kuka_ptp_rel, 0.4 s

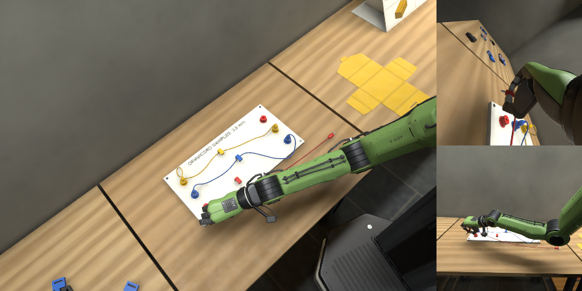R joints 12 19 85 -35 -1, 628 -336 76, 41 -32 -85, 91 9 41, 3, tips 18 33 106, 18 58 107, 7 45 66, -10 42 59. Torso joints 759. Base. Camera 684 17 1104, -16 -48 -86, -91 41 -6

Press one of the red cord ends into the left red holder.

PTP_REL {A1 -0.45, A2 1.21, A3 -0.30, A4 1.90, A5 -12.87}
GRIP(0.7)
